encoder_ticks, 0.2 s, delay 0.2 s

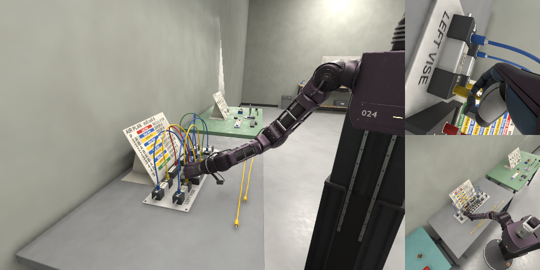R joints -7 33 12 74 -32 -43 14, 351 -591 72, -22 -80 -55, 96 -27 1, 0, tips 14 32 90, 15 46 92, 5 38 53, -9 36 47, -19 35 43. Torso joints 863. Base. Camera 886 37 541, -68 -67 -31, -71 71 2
1971,2418,2186,2889,1682,1555,2209,0,14,32,90,15,46,92,5,38,53,-9,36,47,-19,35,43,863,0,0,2048

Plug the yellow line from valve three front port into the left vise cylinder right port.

1963,2419,2185,2903,1695,1546,2200,1,14,26,91,15,52,91,5,37,58,-8,34,53,-18,33,49,862,0,0,2048
